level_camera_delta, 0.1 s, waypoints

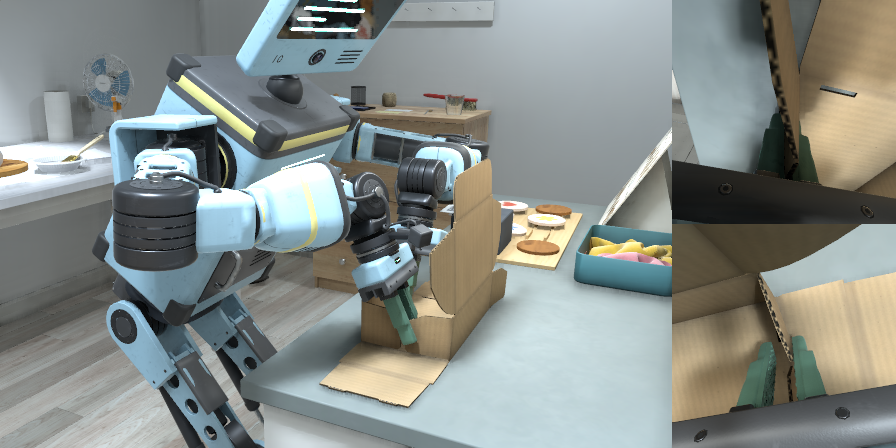R 112 411 897, 38 90 -20, -46 0 -89, 17. L 121 429 1091, -15 94 -31, 89 0 -46, 3. Base. Camera 447, 0 27 96, 100 -1 0

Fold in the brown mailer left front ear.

R500501501499500498500 L499504500500501500498 B500500500
